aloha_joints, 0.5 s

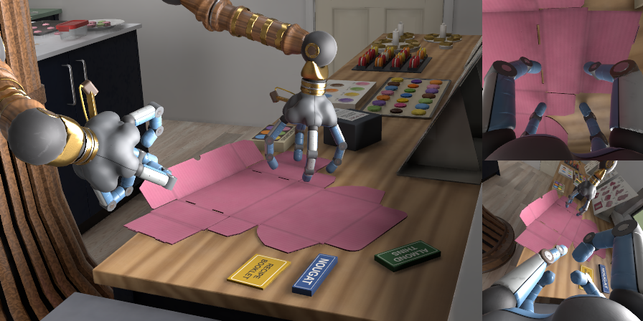R joints 31 20 6 67 57 -115 2, 603 -335 997, 10 89 -44, 92 -25 -31, 15, tips 0 0 178, 35 0 132, 0 34 132, -34 0 132. L joints -2 35 -9 41 10 -83 -55, 724 153 828, -14 -7 -99, -46 89 0, 116, tips 0 68 179, 68 0 179, 0 -68 179, -68 1 179. Torso joints 617. Base. Camera 1228 -1335 1411, -38 86 -34, 92 39 -5
[-0.038, 0.616, -0.150, 0.707, 0.176, -1.441, -0.969, 0.59, 0.000, 0.068, 0.179, 0.068, 0.000, 0.179, 0.000, -0.068, 0.179, -0.068, 0.001, 0.179, 0.543, 0.345, 0.105, 1.173, 0.997, -2.014, 0.043, 0.08, 0.000, 0.000, 0.178, 0.035, 0.000, 0.132, 0.000, 0.034, 0.132, -0.034, 0.000, 0.132, 0.617, 0.000, 0.000, 0.000]

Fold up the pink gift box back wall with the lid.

[-0.069, 0.613, -0.150, 0.705, 0.183, -1.438, -0.941, 0.60, 0.000, 0.068, 0.179, 0.068, 0.000, 0.179, 0.000, -0.068, 0.179, -0.069, 0.000, 0.179, 0.542, 0.346, 0.105, 1.172, 0.997, -2.014, 0.043, 0.07, 0.000, 0.001, 0.179, 0.035, 0.000, 0.132, 0.000, 0.034, 0.132, -0.034, 0.000, 0.132, 0.617, 0.000, 0.000, 0.000]
